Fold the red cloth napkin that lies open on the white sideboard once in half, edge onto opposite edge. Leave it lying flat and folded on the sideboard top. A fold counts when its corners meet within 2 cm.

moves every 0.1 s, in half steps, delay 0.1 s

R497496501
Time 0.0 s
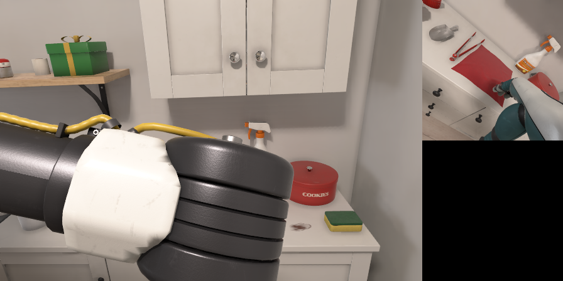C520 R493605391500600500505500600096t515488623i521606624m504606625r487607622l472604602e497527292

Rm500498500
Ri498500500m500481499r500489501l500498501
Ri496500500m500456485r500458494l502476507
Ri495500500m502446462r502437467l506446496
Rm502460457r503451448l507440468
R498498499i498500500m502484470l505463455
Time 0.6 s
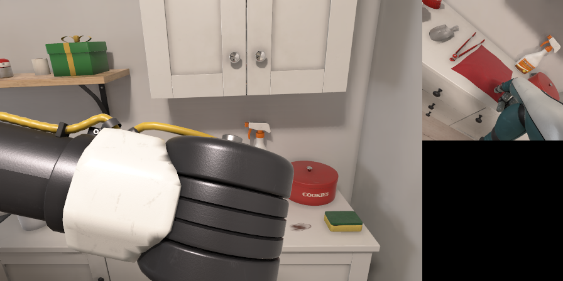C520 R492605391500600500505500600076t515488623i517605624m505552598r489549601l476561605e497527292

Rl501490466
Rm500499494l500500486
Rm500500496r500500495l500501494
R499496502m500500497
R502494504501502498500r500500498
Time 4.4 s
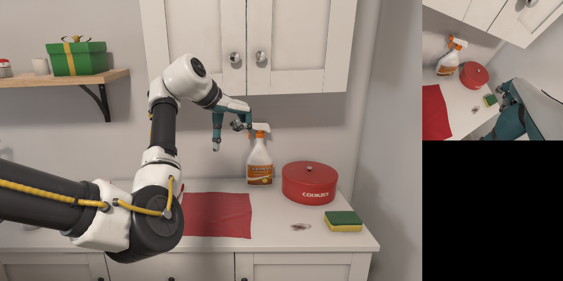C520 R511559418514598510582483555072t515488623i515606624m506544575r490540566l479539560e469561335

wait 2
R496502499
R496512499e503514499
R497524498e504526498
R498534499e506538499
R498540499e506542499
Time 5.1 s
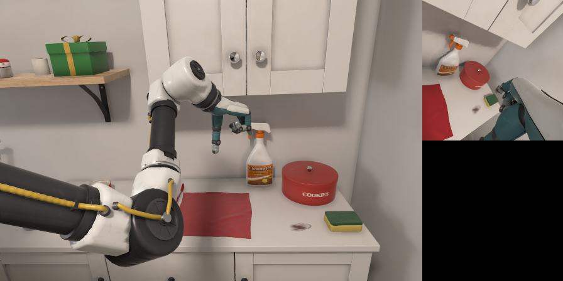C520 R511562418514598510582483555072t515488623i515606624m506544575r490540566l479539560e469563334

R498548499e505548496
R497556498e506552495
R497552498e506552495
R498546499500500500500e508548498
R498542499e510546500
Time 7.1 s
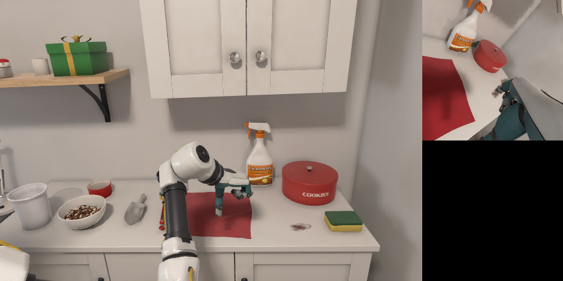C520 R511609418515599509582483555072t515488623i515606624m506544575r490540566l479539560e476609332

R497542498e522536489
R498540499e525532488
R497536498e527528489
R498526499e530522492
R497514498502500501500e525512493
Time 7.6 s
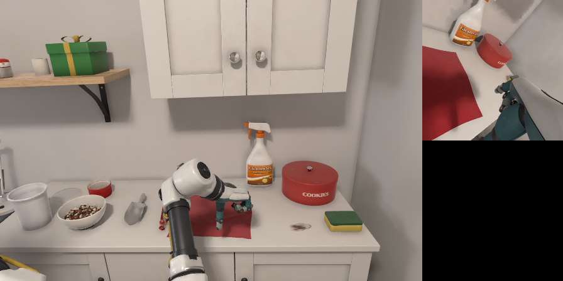C520 R511619418515599509582483555072t515488623i515606624m506544575r490540566l479539560e481617330

hold
hold
hold
hold
hold
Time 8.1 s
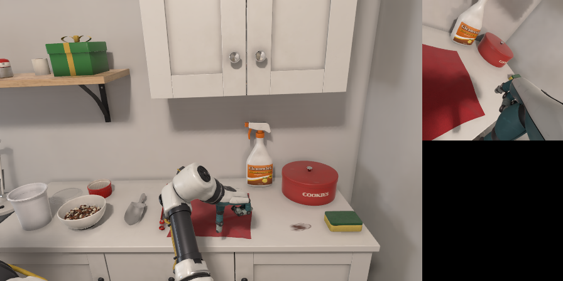C520 R511621418514599510582483555072t515488623i515606624m506544575r490540566l479539560e484619329

hold
R505498528498504503500t500509502i500492502
R509498557494506508500t500512501i500489501
R509502586491510516500t500513501i500487501
R509506596489512519500t500511500i500489500
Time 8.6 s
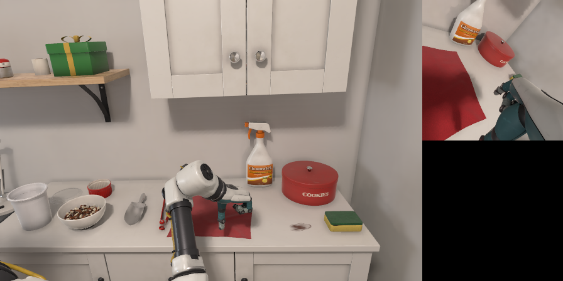C520 R512621422511599508583486553060t515496625i515598626m506544575r490540566l479539560e477623340

R508510593488514521500t500511500i500488500
R508514583488514521500t500511500i500488500
R507524563488514521500t500511500i500488500
R504540539489512519500t500510500i500488500
R502552518491510513500t500509500i500488500
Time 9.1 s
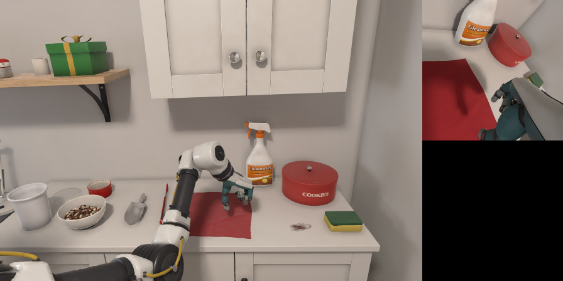C520 R514625443494600498589507544033t515513625i515578626m506544575r490540566l479539560e461613370

R500554507t500509500i500490500
R497540501t500510500i500495500
R497522498t500503499i500495499
Rt501515496i502482495m500500497r500501498l500500498
Rt500504499i500496499m500500499r500501500l500500499
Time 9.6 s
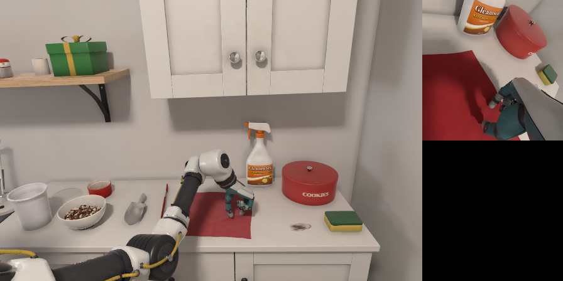C520 R514636445488599494591514540013t515526625i516565625m506544575r490540566l479539560e459611372

Rt501513497i501491497m500500498r500500498l500500498
Rt499496502i498509503m500500502r500500501l500500501
hold
R499498497t499493502
hold
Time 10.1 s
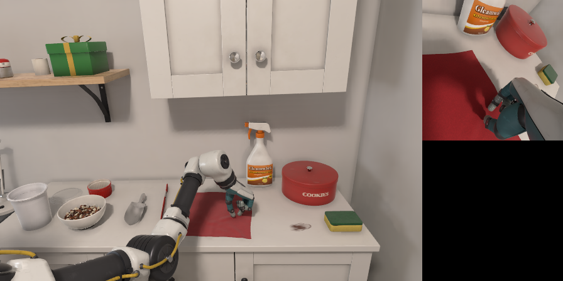C520 R514636445488599494591514540005t515532624i515561625m506544574r490540566l478539559e459611372

R499500497
hold
R499500497
R509500494i500502500
R520500492
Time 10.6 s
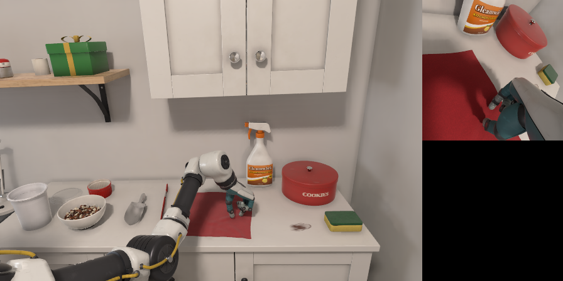C520 R514637445488599494591513540009t515530624i515563626m506544575r490541566l478539560e459612372

R530500489
R532498488i499504500
R532498488i499505500
R532498488
R520498492i499505501
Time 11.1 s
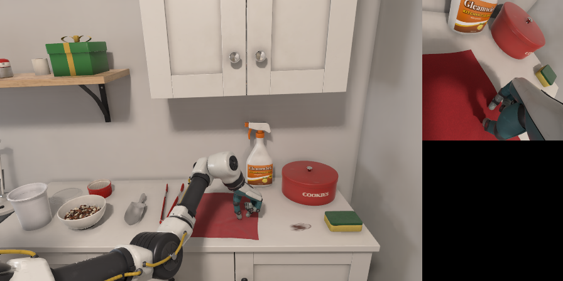C520 R521637444488599494591514540009t515529624i515563625m506544575r490541566l478539560e462609372

hold
R499498497
Ri499505501
hold
R498488489501502498500t500496500i499510501
R500468468502508494500i499511501
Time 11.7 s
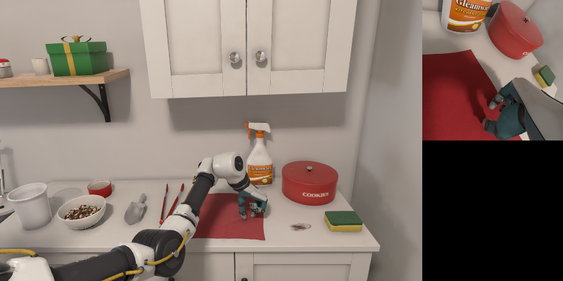C520 R524637443488599494591513540010t515529624i515564625m506544575r490541566l478539560e463607372

R500460440505514489500
R501472413507520483500i500498500
R498494404507522483500i500495500
R499512421504516488500
R498516450502510494500
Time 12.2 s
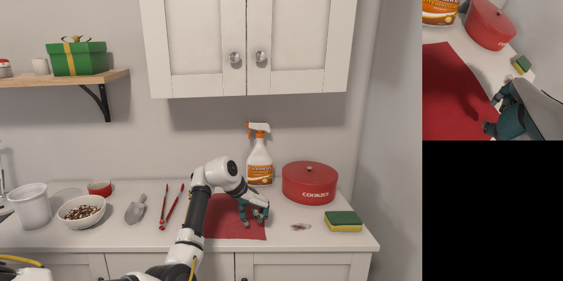C520 R525633427499600500596501528016t515525624i515570626m506544575r490541566l478539560e470619357

R499512477
hold
hold
hold
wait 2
R501496496
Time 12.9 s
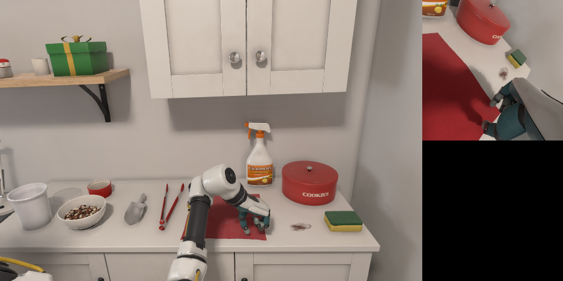C520 R525635423500600500597500525016t515525624i515569626m506544575r490541566l478539560e473622349

hold
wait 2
R498498499
R501502498
R504504498
R504504498
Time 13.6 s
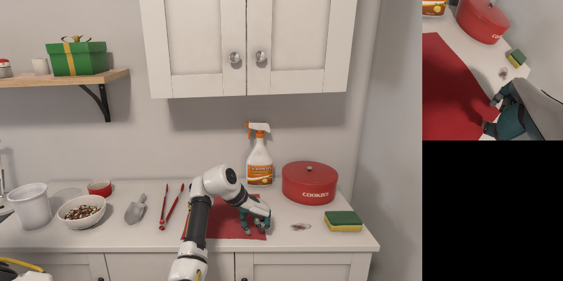C520 R526635423500600500597500525016t515525624i515569626m506544575r490541566l478539560e473622349

R501502498
R498502499
R497502498t500501500i500497500
R497500498t501506499i501492498m500500499r500500499l501500499
Rt500501500i500497500r500499500l501500500
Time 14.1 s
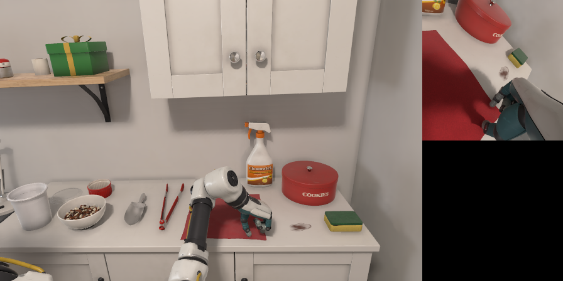C520 R526637423500600500597500525016t515526624i515569626m506544575r490541566l478539560e473622348

Rt501506499i501493499m500500499r500500499l500500499
R498500499t501510497i501490497m500500497r500500497l500500498
Rt501513497i502488496
R498500499t500506499i501495499m500500497r500500497l501501497
R497500498t500499501i500501501m500500497r500500497
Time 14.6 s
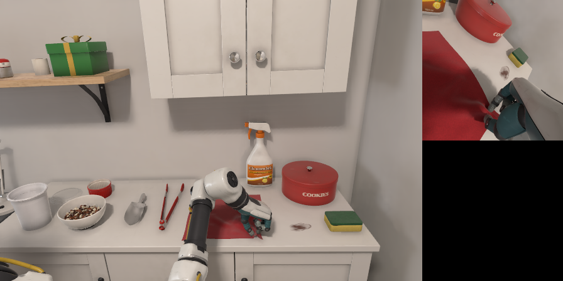C520 R526638423500600500597500525000t516537622i517555622m506544571r490540563l479539557e473622348

Ri499503501m500500497l501501498
R497502498t499496501i499503501m500500497r500500497l500500498
Rt499496502i499503502r500501498l500501498
Rt499495502i499504502m500500499r499501500l499500500
Rt500499501i500501501m500500501l500500501
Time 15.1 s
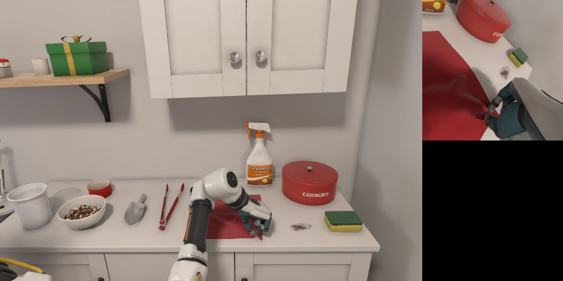C520 R526638423500600500597500525000t516538622i516555623m506544567r491541559l479540554e473622348

R499504497t500501500i500499500
Rt500504499i500496499m500500499r500501499l501500499
Rt500509497i501491497r500501498
Rt501509497m500500497r500501497l500501498
R497502498l500501498
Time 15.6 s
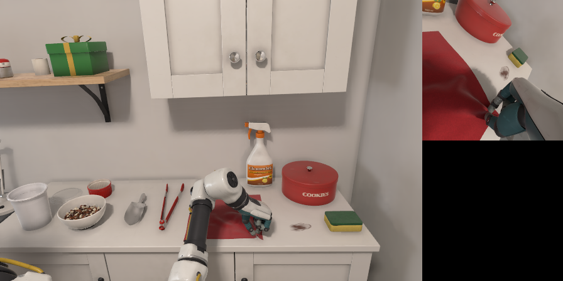C520 R526638423500600500597500525000t516539622i517553623m506544566r490542559l479540553e473622348

Ri502492497m500501498r500501498
Rm500501498
Ri501492497r500501499l500500499
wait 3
R485472514502502494500
R470450530502504487500
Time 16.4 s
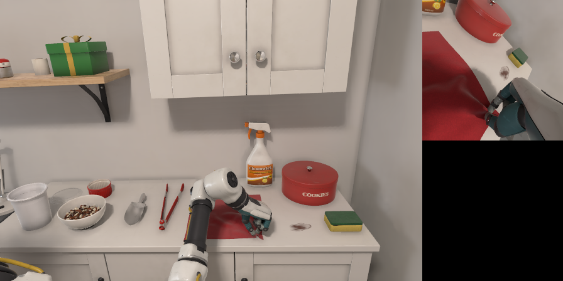C520 R526638423500600500597500525000t516539622i517553624m507545563r490543556l478541551e473622348

R450436541504506481500t501509497
R436446536504506481500
R426454529504506481500
R421458526505506482500
R416466520505506482500
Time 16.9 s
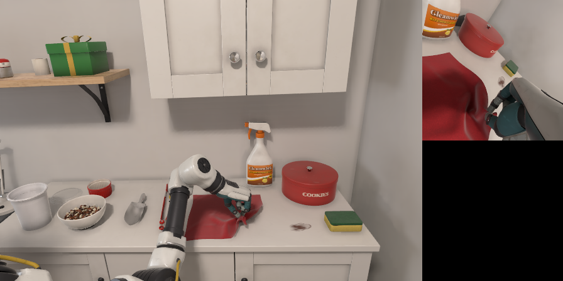C520 R516627431513599503597486521000t516540622i517553624m507545563r490543556l478541551e461624360

R414474516504504483500
R411490506501504488500
R413504496501504496500
R420520479499506502500
R432530465499506504500
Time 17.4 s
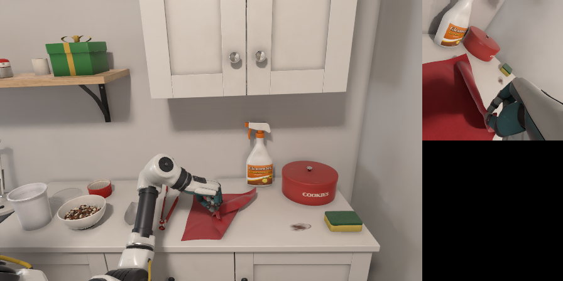C520 R494623434524597504596475516000t516540622i517553624m507545563r490543556l478541551e443630366

R444540451498506506500
R455544445
R470542452499504504500
R482532463
R489518480
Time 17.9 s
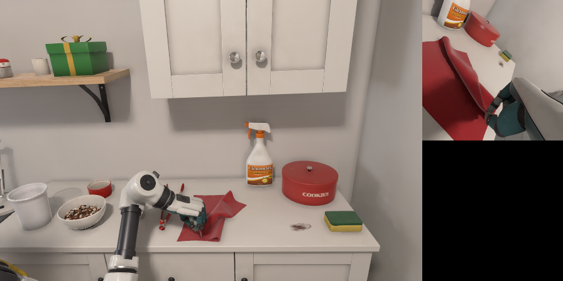C520 R483633423521598503597479513000t516540622i517553624m507545563r490543556l478541551e435640358

R494506491
R497498498499500502500
R498496499
hold
hold
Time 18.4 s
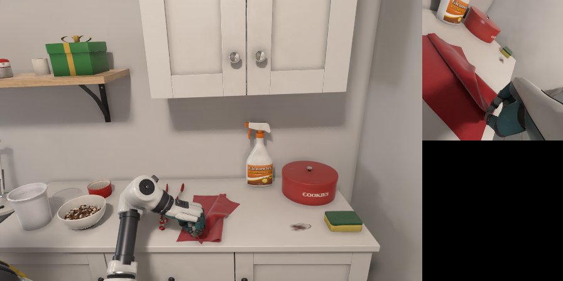C520 R482635421520598502597480512000t516540622i517553624m507545563r490543556l478541551e435642355

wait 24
R503470502501502498500
R507446505501504498500
R493438510
R476456510498504499500i502491497
R465496508498504499500
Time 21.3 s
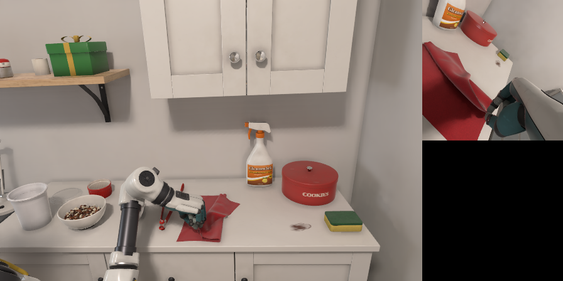C520 R483628422521598503597479511000t516540622i517553624m507545563r490543556l478541551e435638360

R469530503500506500500
R481548496
R490538493500504500500
R495520494
R497506498
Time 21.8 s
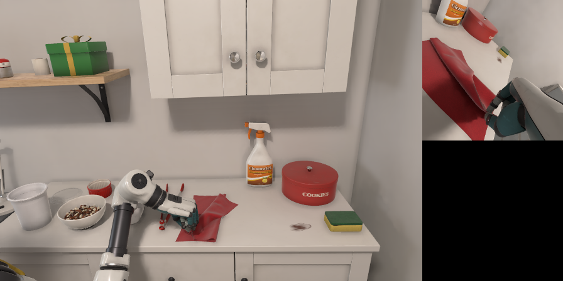C520 R477633423521598501598479507000t516539623i518553624m507545563r490543556l478541551e429640359

hold
hold
hold
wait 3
R496496499
hold
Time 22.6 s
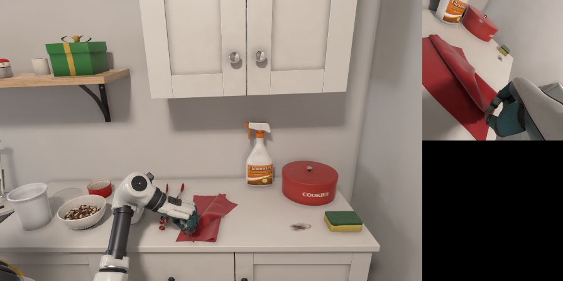C520 R477634423521598501598479507000t516539623i518553624m507545563r490543556l478541551e429640359

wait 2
R499496497
Rt500504499i500497499m500500502r500499501l501500501
Rt499493501i498508501m500499507r500498506l501499503
R498496499t499486501i498516501m500499506r500499506l501498507
Rt499485501i498516501m500499508r500499504l500499504
Rt500491501i499509501r500500502
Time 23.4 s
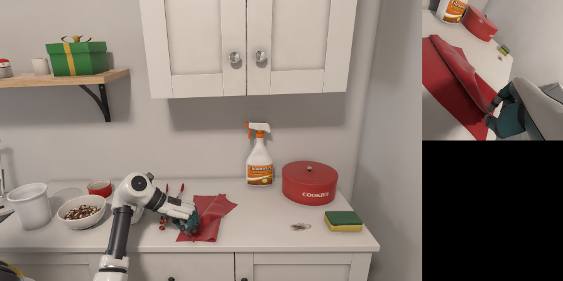C520 R477634423521598501598479507004t515533623i516560625m507544569r490541561l479540555e428640359

Rr500500502l500500502
Rr500500502
R498492499500498500500r500500502
R498470499500494500500l500500501
R500448500499486502500r500499501
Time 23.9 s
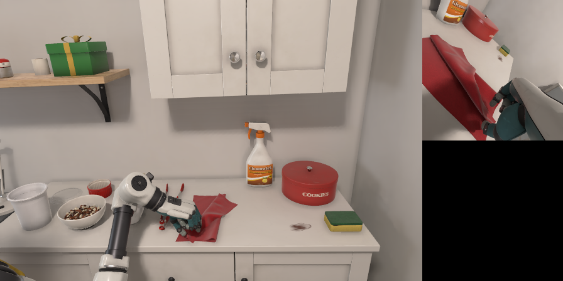C520 R477634423521598501598479507017t515524624i515569626m507543574r490541564l478540558e428640359

R505450503498476506500r500499501
R512466508497468508500
R520482514497464508500
R527486521495462507500
R536488529494462508500
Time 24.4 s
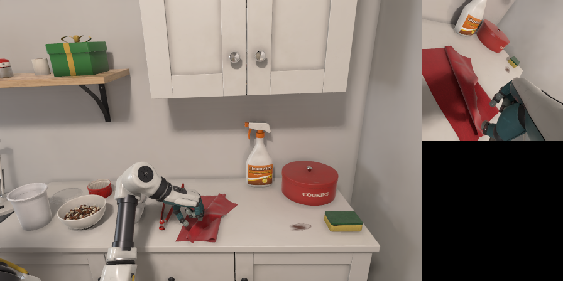C520 R480626426515599503594484530017t515524624i515569626m507543574r490540566l478540559e435637361

R542488534496462509500
R550488540497464508500
R556488546497462508500
R563490553497462508500
R568492557497462508500
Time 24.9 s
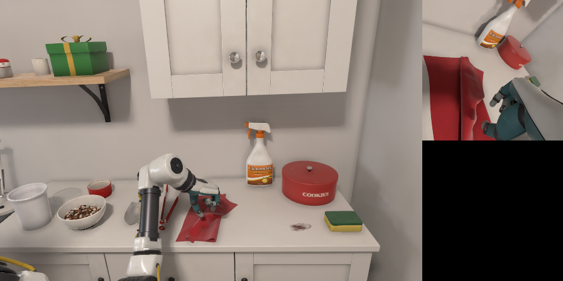C520 R491624435508600502581493558017t515524624i515569626m507543574r490540566l478540559e451631361

R575494564497464508500
R578494566497464508500
R568494557500470507500
R551494542501478506500
R527494524
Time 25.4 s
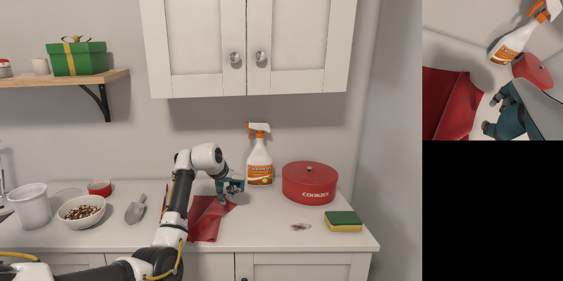C520 R508624450500600500562500579017t515524624i515569626m507543574r490540566l478540559e462616367

R509496508501496498500
hold
hold
hold
R491524523500488500500
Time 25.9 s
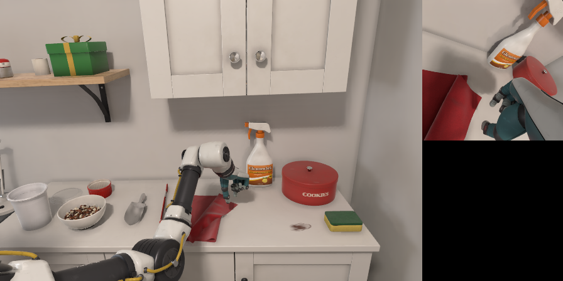C520 R511624452500600500559500581017t515524624i515569626m507543574r490540566l478540559e462612369

R484552545500478500500
R481564545500476500500
R487550530501484498500
R492526512
hold
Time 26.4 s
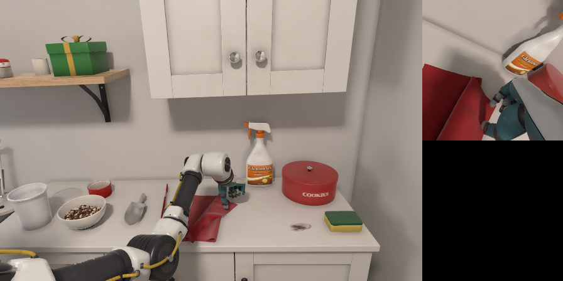C520 R508635460500600500548500588017t515524624i515569626m507543574r490540566l478540559e459611372

R498498496
hold
hold
R498498499
R498500499
R497502498
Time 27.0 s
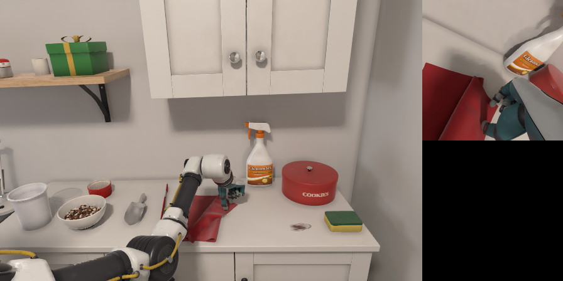C520 R508636460500600500548500588017t515524624i515569626m507543574r490540566l478540559e459612372

R498502496
R498502496
R499502497
R497502498t500503499i500496499
R497504498t501509498i501490498m500500499r500500498l501500499
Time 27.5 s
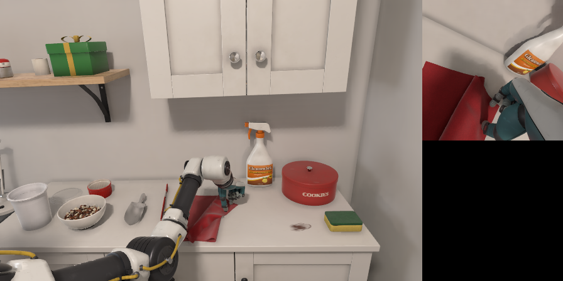C520 R508637460501600501548499588017t515524624i515569626m507543574r490540566l478540559e459612372

Rt501514497i502486496m500500497r500500497l501500497
R498504496499500502500t501512497i502488496r500500497
Rt500508498i501492498m500500497r500500497l501500498
Ri500497500m500500497r500500497l501501498
R498500499t500500501i500500501m500500497l500500498
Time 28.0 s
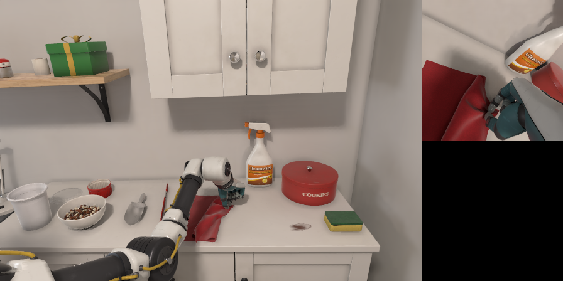C520 R508638460500600500548500588000t516539621i517554622m507543570r490540562l479540556e459612372

Rt499498501i499502501m500500497r500500497l500500498
R498502499t499497502i499503502m500500497l500500498
Rt499496502i499504502m500501498r500501498
R497504498t499496502r500502500l500501500
Ri499504502m500500502r500501501l500500501
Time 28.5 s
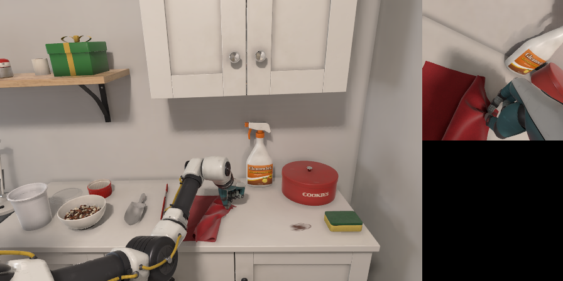C520 R508638460500600501548500588000t516538622i517555623m507544566r490541559l479541553e459612372

Rt499496502
Rt499495502i499505502m499500504r500499504l500499503
R498506496t500498501i500503501m499500507r500499507l500499506
R498504496t500504499i500497499m500500504r500500504l500499504
Rt500509497i501492497m500500499r499501498l500501499
Rt501510497i502491497r500500497l501501497
Rm500500497r500500497
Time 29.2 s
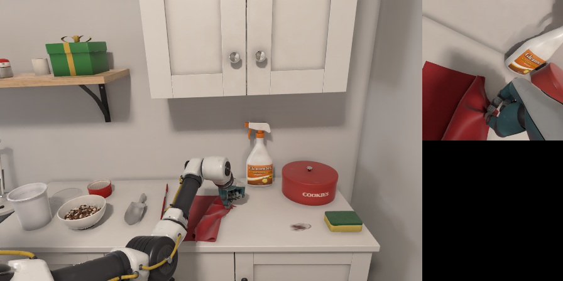C520 R508638460500600500548500588000t516541622i517553623m506544572r490541564l478539558e459612372

Ri501494498m500500497r500500497l501501498
Rm500500497l500500498
Ri501493498m500500497r500500497l500500498
Rt501507498m500500497r500501497l500500498
Ri501492497m500500497l500501498
